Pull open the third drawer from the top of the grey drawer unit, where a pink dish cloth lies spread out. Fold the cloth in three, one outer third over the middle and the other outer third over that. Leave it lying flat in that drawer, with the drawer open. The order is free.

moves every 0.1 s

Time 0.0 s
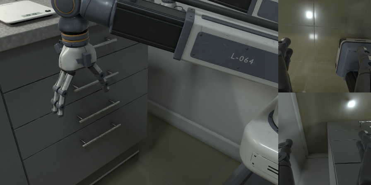C531 R528601531500600500431500428126t500425646i512574647m488574647e549543516 L464595402500600500570500572126t500575645i512426647m488426647e488538397

R501499500t500501500i500499500m500499500 L501499500t500499500i500501500m500501500
R500500498500501501500t500509500i500491500m500491500 L501499499500502500500t500491500i500509500m500509500
R498501495500502502500t500512500i500488500m500488500 L502501497500504500500t500488500i500512500m500512500
R496503492499504502500t500511500i500489500m500489500 L503502495500507500500t500489500i500511500m500511500
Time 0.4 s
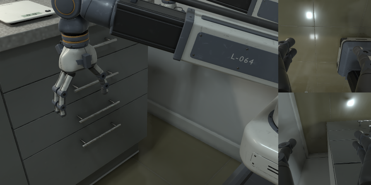C531 R528602529499600500429499429112t500435646i512564647m488564647e549544515 L464595401500600500573500569113t500565646i512436647m488436647e488539397

R494506489499507503500t500508499i500490499m500490499 L504504494500510500500t500492500i500511500m500511500
R492508485499509505500t500507500i500489500m500489500 L505505493500513500500t500493500i500511500m500511500
R489510481499511506500t500506500i500489500m500489500 L506507492500515500500t500494500i500511500m500511500
R488512478498512507500t500506500i500488500m500488500 L507508491500516500500t500494500i500511500m500511500
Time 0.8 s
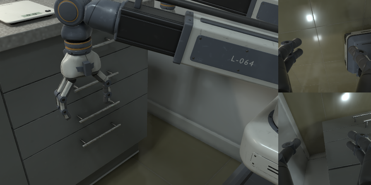C531 R523606522492600499420492441091t500443646i512551647m488551647e549547510 L466598398500600500585500553092t500557646i512448647m488448647e490541395

R488512477498513507500t500507500i500489500m500489500 L507508490500517500500t500494500i500511500m500511500
R488512478498513507500t500508500i500489500m500489500 L506508490500517501500t500493500i500511500m500511500
R488512478498513507500t500508500i500488500m500488500 L506508490500517500500t500492500i500511500m500511500
R488512478498513507500t500509500i500488500m500488500 L506507491500517500500t500491500i500512500m500512500
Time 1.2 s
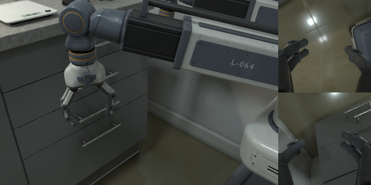C531 R517612513481598498411482458069t500452646i512538647m488538647e551553502 L469602394500600500596500529071t500549646i512461647m488461647e493544391

R488513477498512507500t500509500i500488500m500488500 L506507491500517500500t500491500i500512500m500512500
R487513477498512508500t500509500i500489500m500489500 L507508490500517500500t500491500i500512500m500512500
R487512477499513508500t500510500i500495500m500495500 L507508490500517500500t500491500i500506500m500506500
R488512478499513507500t500512500i500496500m500496500 L506508491500517500500t500489500i500505500m500505500
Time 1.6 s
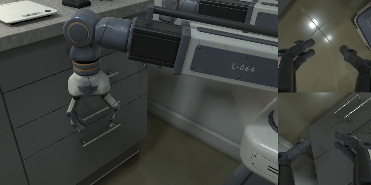C531 R512618504472596501407473474049t500462646i512527647m488527647e552559492 L471606390500600500600500506050t500539646i512472647m488472647e496548387

R488512478498513507500t500512500 L506508491500517500500t500488500
R488512478498513507500t500503499i500495499m500495499 L506508490500517500500t500497499i500504499m500504499
R488512477498512507500t500509497i500490497m500490497 L506508490500517500500t500491497i500509498m500509498
R487512477498512507500t500504499i500497499m500497499 L507507491500517500500t500496499i500502499m500502499
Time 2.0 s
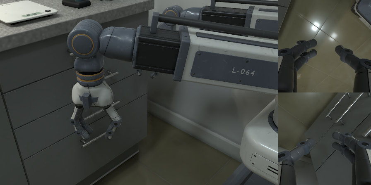C531 R506623494463593504407463493034t500471645i512522646m488522646e552566482 L473610386500600500598500480036t500530645i512477646m488477646e498551384

R487513477498513507500t500510498i500495499m500495499 L507507491500517500500t500489498i500505499m500505499
R487513478498513507500t500499501i500504501m500504501 L506508490500516500500t500499501i500496501m500496501
R486512479498512508500i500505501m500505501 L506508490500516500500t500501501i500496501m500496501
R485512480499512507500 L506508491500517501500
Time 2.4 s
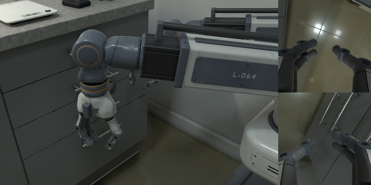C531 R500629485454588510412453512029t500476645i512522646m488522646e551573471 L476614382501600500590500456030t500524645i512477646m488477646e501554381

R484512481499513507500i500503501m500503501 L506508491500517501500
R481512483498513507500 L506507491500516500500
R479513485498513507500 L505506493499513500500
R476513488498513507500 L504504495499510500500
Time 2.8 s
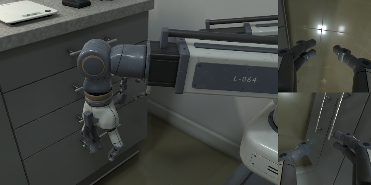C531 R490636477448583519423445532034t500474645i512525647m488525647e547580462 L478618378500600500576500435034t500526645i512475647m488475647e504557378

R474512490498512507500 L504502496500508500500
R473512492499512507500 L502501497500505500500
R472512493499513507500 L501500499
R473511495498512507500
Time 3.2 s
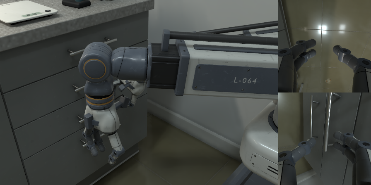C531 R477642473444578527436439546034t500474645i512525647m488525647e537587455 L479619377500600500572500430034t500526645i512475647m488475647e504558377

R477509495498510506500
R484506497499507504500
R490504498500504503500
R495501499500502502500
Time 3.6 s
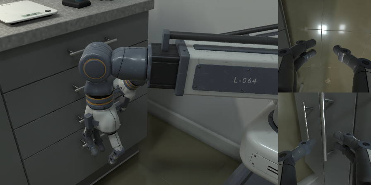C531 R471645472443576531444436553034t500474645i512525647m488525647e530592451 L479619377500600500572500430034t500526645i512475647m488475647e504558377

R499499499500501501500
hold
R501499500
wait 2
L501498500
R501498501 L501497500
